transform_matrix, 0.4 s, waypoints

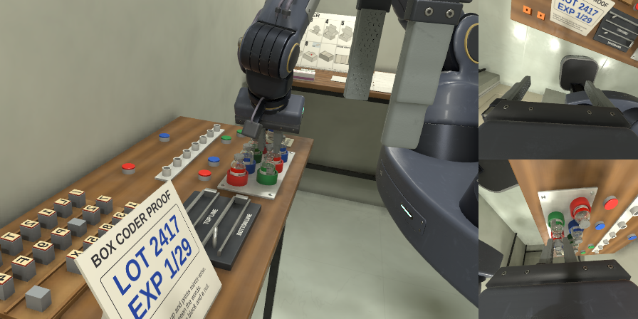R 374 -135 85, -11 -53 -84, 98 -21 1, 18. L 329 293 282, 0 0 -100, 0 -100 0, 110. Camera 425 597 353, 0 -92 -38, -100 -4 9
right matrix: 0.180 0.977 -0.111 0.374 0.818 -0.211 -0.535 -0.135 -0.546 0.005 -0.838 0.085; gripper: 0.018
left matrix: 1.000 0.000 -0.002 0.329 0.000 -1.000 0.000 0.293 -0.002 0.000 -1.000 0.282; gripper: 0.110

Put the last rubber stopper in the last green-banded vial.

right matrix: 0.179 0.977 -0.111 0.374 0.819 -0.211 -0.533 -0.135 -0.545 0.004 -0.839 0.078; gripper: 0.015
left matrix: 1.000 0.000 -0.001 0.329 0.000 -1.000 0.001 0.293 -0.001 -0.001 -1.000 0.282
